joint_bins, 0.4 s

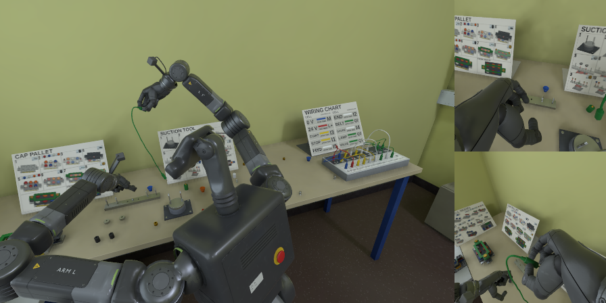R joints 133 22 -59 60 -89 87 -119, 592 -54 1253, 0 64 -77, 100 0 0, 2, tips 17 34 106, 19 56 108, 7 45 63, -10 43 56, -22 42 51. L joints 123 45 -98 104 84 -47 79, 590 66 958, 0 -60 -80, -100 0 0, 18, tips 17 -23 107, 17 -70 108, 6 -43 74, -10 -40 66, -22 -39 60. Torso joints 139. Base. Camera -259 314 1496, 64 -62 -46, -72 -69 -6

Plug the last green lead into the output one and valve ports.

128 128 128 128 128 128 128 0 128 128 128 128 128 128 128 128 128 128 128 128 128 128 128 126 107 127 124 112 121 148 48 128 128 128 128 128 128 128 128 128 128 128 128 128 128 128 128 128 128 128
